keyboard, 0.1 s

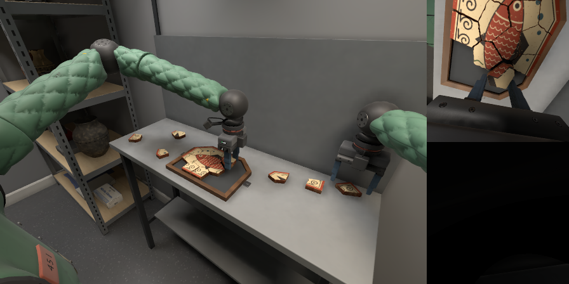R 404 424 460, 0 100 0, 76 0 -65, 83. L 55 419 571, 0 100 0, 53 0 85, 46. Base. Camera 1286, -1 51 86, 100 2 0

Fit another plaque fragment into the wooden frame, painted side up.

R> f2 L> d1 x10
